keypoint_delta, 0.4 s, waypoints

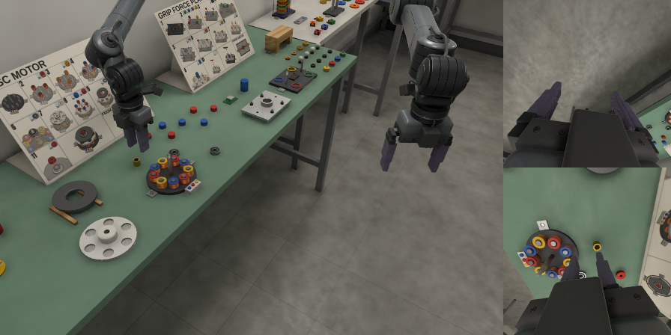R -294 699 903, 0 100 0, -87 0 50, 34. L 354 561 675, 0 100 0, -100 0 0, 94. Base. Camera 788, 2 65 76, 100 -3 0

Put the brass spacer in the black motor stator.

R482527513507501504493501496 L500500500 B500500500
